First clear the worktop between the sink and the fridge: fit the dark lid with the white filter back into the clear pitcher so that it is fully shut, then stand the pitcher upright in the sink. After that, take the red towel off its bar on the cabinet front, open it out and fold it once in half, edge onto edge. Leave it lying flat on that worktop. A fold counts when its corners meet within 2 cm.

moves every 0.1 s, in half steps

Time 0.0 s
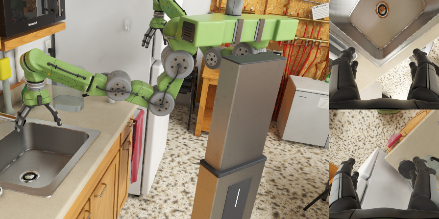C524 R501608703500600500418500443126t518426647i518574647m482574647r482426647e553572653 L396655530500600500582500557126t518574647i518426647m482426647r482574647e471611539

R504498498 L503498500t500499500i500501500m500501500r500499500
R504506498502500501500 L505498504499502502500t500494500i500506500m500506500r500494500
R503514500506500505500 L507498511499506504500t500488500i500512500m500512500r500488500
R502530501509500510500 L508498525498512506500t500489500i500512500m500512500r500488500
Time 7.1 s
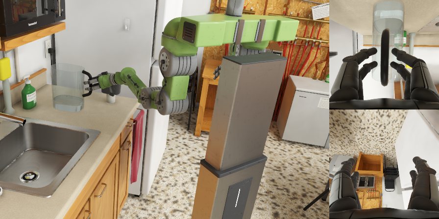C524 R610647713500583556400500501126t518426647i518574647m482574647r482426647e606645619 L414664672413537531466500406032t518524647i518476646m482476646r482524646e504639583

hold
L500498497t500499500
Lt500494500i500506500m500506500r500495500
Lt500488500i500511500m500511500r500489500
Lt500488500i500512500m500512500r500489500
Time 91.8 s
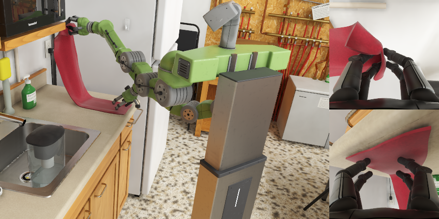C524 R456698691448574543437500423060t518462647i518538647m482538646r482462646e555671628 L378592701409507542494400503002t518502646i518484648m482496647r482509647e477609613

hold
hold
Rt501498500
hold
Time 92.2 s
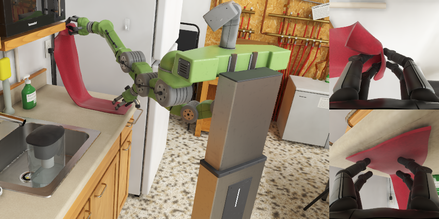C524 R456698691448574543436500423060t518462647i518538647m482538646r482462646e555671628 L378592701409507542494400503002t518502646i518484648m482496647r482509647e477609613

hold
hold
hold
Ri500499499
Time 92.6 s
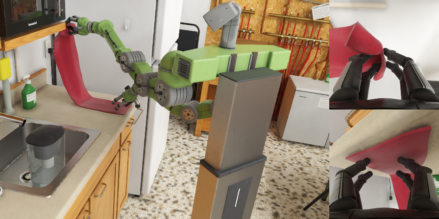C524 R456698691448574543437500423061t519462647i518538647m482538646r482462646e555671628 L378592701409507542494400502002t518502646i518484648m482496647r482509647e477609613

hold
hold
Rt501499499
hold
Ri500499501
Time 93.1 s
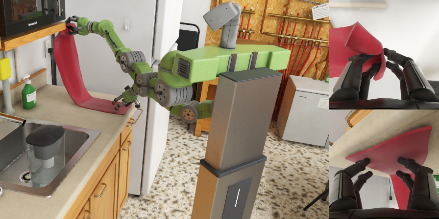C524 R456698691448574543437500423061t519461646i518538646m482538646r482462646e555671628 L378592701409507542494400503002t518502646i518484648m482496647r482509647e477609613

Rt500499501
Ri500498501
hold
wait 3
Rt500500501
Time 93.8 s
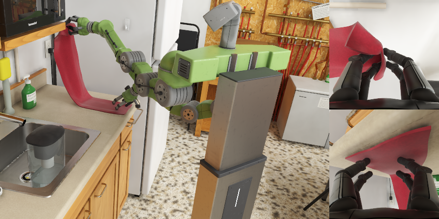C524 R457698691448574543436500423060t519462646i518538647m482538646r482462646e555671628 L378592701409507542494400503002t518502646i518484648m482496647r482509647e477609613

hold
hold
R506504499 L504510498498500499500
R507496498 L504522498
R513482497t500500499i500499500 L504542498498500496500
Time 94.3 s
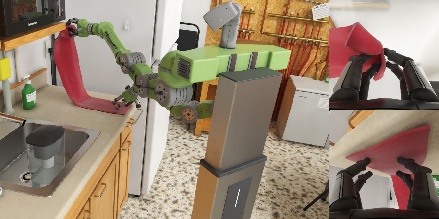C524 R457698691448574542436500423059t518462647i518537647m482538646r482462646e555671628 L378595701410508542493400503002t518502646i518484648m482496647r482509647e477610613

R520466498502500501500t500497499i500502500m500503500r500497500 L504556498499498494500
R538452495502498504500t500492499i500509500m500508500r500492500 L505570497497498495500
R555444494503498505500t500487500i500514500m500513500r500487500 L508582496495498493500
R573442493506498505500t500484500i500518500m500517500r500483500 L513584497496498492500
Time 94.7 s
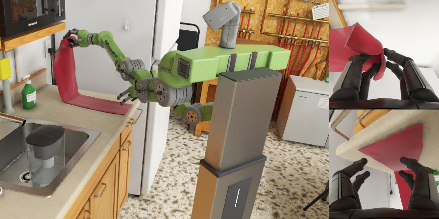C524 R464689690446572543437499422073t518455646i518544647m482544647r482456647e560673627 L378610701410513541488401505002t518502646i518484648m482496647r482509647e478619613

R586442494508496506500t500483500i500519499m500518500r500482500 L516582500496496489500
R592448493508496509500t500483500i500519499m500519500r500481500 L527578502493496486500
R592452496508496509500t500482500i500519500m500518500r500482500 L540570502493494484500
R589460496508496509500t500489501i500513500m500513500r500487500 L556562502492492478500
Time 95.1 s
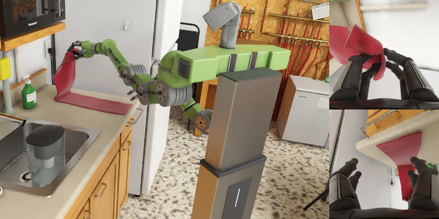C524 R485676689439565546440500420126t518429647i518571647m482570647r482430647e573679623 L384629702410525536476403509002t518502646i518484648m482496647r482509646e480625614

R582466498508496509500t500494500 L564556501491490474500
R565476500506496508500t500498500 L569556498489492475500
R547482500503498505500 L569554495491492477500
R528490500502500504500 L569556492491492477500
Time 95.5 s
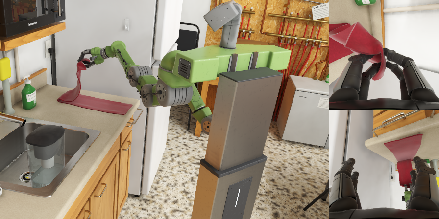C524 R497672689435560547442500419126t518426647i518574647m482574647r482426647e583683620 L399642702414543528459410513002t518502646i518484648m482496647r482509646e487626616

R514496499502500501500 L569554489492494478500
L570556485494494479500
L570554485494494479500
L568554484494494479500
